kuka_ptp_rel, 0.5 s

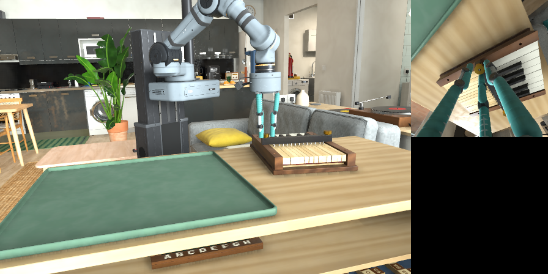R joints 58 -68 48 87 -13 52 -67, 563 -57 93, 0 0 -100, -89 45 0, 33. Torso joints 788. Base. Camera 1149 -894 303, -71 68 -21, 70 72 -4

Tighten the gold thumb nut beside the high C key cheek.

PTP_REL {A1 -1.97, A2 2.51, A3 -0.66, A4 1.51, A5 0.85, A6 -0.86, A7 -58.49}
